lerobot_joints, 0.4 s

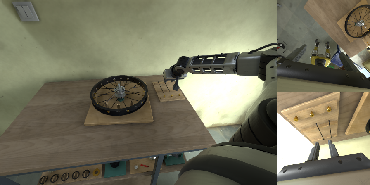R joints 89 85 -110 89 56 -42 -123, 471 -590 97, 52 -34 -79, 54 84 -1, 30. L joints 135 11 -92 63 -51 115 -120, 401 48 510, 0 0 -100, 0 -100 0, 110. Torso joints 481. Base. Head -39 39. Camera 106 -55 505, 60 -49 -63, -63 -77 0
{"right_j1.pos": 88.7, "right_j2.pos": 85.0, "right_j3.pos": -110.2, "right_j4.pos": 88.9, "right_j5.pos": 56.3, "right_j6.pos": -41.8, "right_j7.pos": -122.9, "right_grip.pos": 27, "left_j1.pos": 135.4, "left_j2.pos": 11.3, "left_j3.pos": -91.7, "left_j4.pos": 62.7, "left_j5.pos": -51.3, "left_j6.pos": 115.1, "left_j7.pos": -120.2, "left_grip.pos": 100, "t1.pos": 480.9, "forward.pos": 0.0, "left.pos": 0.0, "turn_left.pos": 0.0, "pan.pos": -39.3, "tilt.pos": 39.0}

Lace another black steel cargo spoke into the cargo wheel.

{"right_j1.pos": 88.0, "right_j2.pos": 85.6, "right_j3.pos": -110.3, "right_j4.pos": 86.5, "right_j5.pos": 59.3, "right_j6.pos": -38.8, "right_j7.pos": -127.9, "right_grip.pos": 27, "left_j1.pos": 135.4, "left_j2.pos": 11.3, "left_j3.pos": -91.8, "left_j4.pos": 62.7, "left_j5.pos": -51.3, "left_j6.pos": 115.1, "left_j7.pos": -120.3, "left_grip.pos": 100, "t1.pos": 480.9, "forward.pos": 0.1, "left.pos": -0.1, "turn_left.pos": 0.0, "pan.pos": -39.2, "tilt.pos": 39.0}
